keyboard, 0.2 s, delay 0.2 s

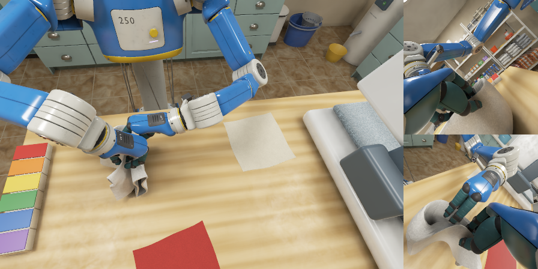R -152 495 214, -27 96 -6, 93 27 23, 4, tips 17 25 124, 21 44 123, 4 45 124. L -158 501 274, -55 83 -14, 80 56 20, 4, tips 19 -31 125, 22 -51 126, 4 -50 125. Base. Camera 1532, 6 85 52, 100 -7 0

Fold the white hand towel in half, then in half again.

R> d20 f6 w4 k1 j6 x4 L> d17 f8 w4 j2 x4
